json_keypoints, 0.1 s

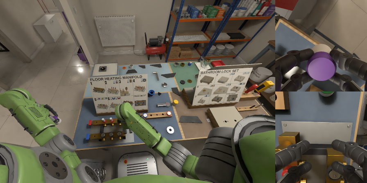R 325 40 122, 0 1 -100, -100 -3 0, 31, tips 19 -23 147, 18 23 146, -18 23 147, -18 -23 147. L 392 504 208, -1 0 -100, 84 54 -1, 21, tips 18 19 145, 18 -18 145, -18 -17 145, -18 18 145. Base. Head -6 54. Camera 105 -5 844, 58 -6 -81, -10 -100 0
{"right": {"points": [324.8, 39.1, 242.0, 350.3, 40.9, 122.0, 299.8, 39.2, 121.9], "thumb": [18.6, -23.3, 146.8], "index": [18.4, 23.2, 146.5], "middle": [-18.4, 23.2, 146.5], "ring": [-18.4, -23.3, 146.7]}, "left": {"points": [393.2, 504.4, 327.6, 409.3, 515.3, 207.3, 374.5, 492.8, 207.8], "thumb": [18.2, 19.2, 145.4], "index": [18.4, -18.3, 145.2], "middle": [-18.4, -17.1, 145.0], "ring": [-18.4, 17.9, 145.2]}, "base": [0.0, 0.0, 0.000], "head": [-0.100, 0.950]}

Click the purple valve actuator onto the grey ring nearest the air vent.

{"right": {"points": [349.1, -11.6, 238.4, 374.3, -10.1, 118.4, 324.0, -13.6, 118.4], "index": [18.4, 23.6, 146.3], "middle": [-18.4, 23.1, 146.6], "ring": [-18.4, -23.8, 146.0]}, "left": {"points": [433.1, 467.4, 326.5, 443.7, 474.3, 206.4, 421.7, 459.2, 206.6], "thumb": [16.3, 1.2, 137.5], "index": [27.4, 6.7, 133.1], "middle": [-9.4, 6.9, 134.0], "ring": [-9.4, -6.1, 134.2]}, "base": [0.0, -0.1, 0.000]}
